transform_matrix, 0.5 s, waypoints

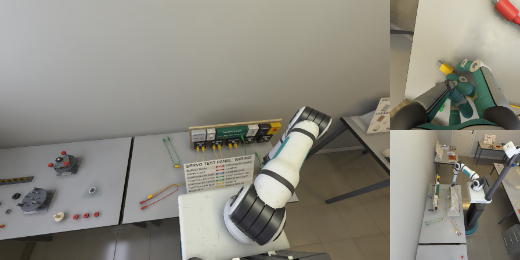R 346 -398 819, 5 -33 -94, 47 84 -27, 26, tips 0 32 86, 19 -7 146, -3 -10 125, -12 16 147, 18 6 102. Base. Camera 15 173 1875, 59 -9 -80, -14 -99 0
matrix: -0.880 0.473 0.049 0.346 0.432 0.838 -0.332 -0.398 -0.198 -0.271 -0.942 0.819; gripper: 0.026; thumb: 0.000 0.032 0.086; index: 0.019 -0.007 0.146; middle: -0.003 -0.010 0.125; ring: -0.012 0.016 0.147; little: 0.018 0.006 0.102
base: 0.000 0.000 0.000

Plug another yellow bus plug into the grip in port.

matrix: -0.937 0.319 0.143 0.402 0.237 0.881 -0.410 -0.382 -0.257 -0.350 -0.901 0.846; gripper: 0.030; thumb: 0.000 0.029 0.100; index: 0.020 -0.006 0.147; middle: -0.013 -0.018 0.106; ring: -0.011 0.016 0.147; little: 0.021 0.007 0.091
